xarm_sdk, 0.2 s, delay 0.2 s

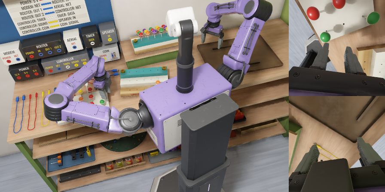R 441 -439 171, 0 1 -100, -90 -44 0, 94. L 454 233 111, 0 -2 -100, 68 -73 2, 38. Base. Camera -591 426 1159, 64 -25 -73, -46 -89 -9
right.set_servo_cartesian([440.7, -439.5, 170.8, -179.9, 0.3, -64.2])
right.set_gripper_position(848)
left.set_servo_cartesian([454.2, 233.4, 111.1, 179.1, 0.7, 42.9])
left.set_gripper_position(347)
base.move(0.0, 0.0, 0.0)

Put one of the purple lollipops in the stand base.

right.set_servo_cartesian([440.8, -439.5, 170.8, -179.9, 0.2, -64.3])
right.set_gripper_position(850)
left.set_servo_cartesian([471.8, 359.0, 110.1, 179.9, 0.1, 42.9])
